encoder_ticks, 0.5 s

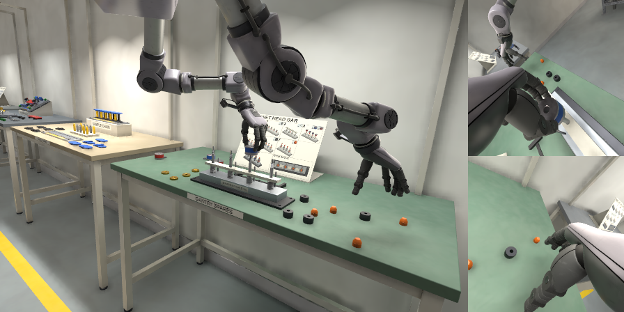R joints 32 -16 47 157 44 -164, 623 8 983, 0 0 -100, 100 0 0, 96, tips 15 -12 123, 26 105 124, 5 106 125, -16 106 122, -40 102 103. L joints -15 39 113 67 -71 -55, 352 331 1043, 0 -1 -100, -43 91 0, 39, tips 14 -21 124, 23 -75 125, 5 -75 125, -12 -43 56, -28 -40 52. Torso joints 717. Base. Camera 58 -614 1235, 23 95 -23, 97 -23 5
2409,1870,2579,3834,2543,178,96,15,-12,123,26,105,124,5,106,125,-16,106,122,-40,102,103,1881,2492,3335,2816,1245,1425,39,14,-21,124,23,-75,125,5,-75,125,-12,-43,56,-28,-40,52,717,0,0,2048

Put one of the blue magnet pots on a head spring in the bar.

2410,1870,2577,3834,2542,178,96,15,-12,123,26,105,124,5,106,125,-16,106,122,-40,102,103,1909,2406,3226,2769,1243,1324,24,18,-55,112,22,-57,121,5,-57,119,-12,-43,56,-27,-40,52,717,0,0,2048
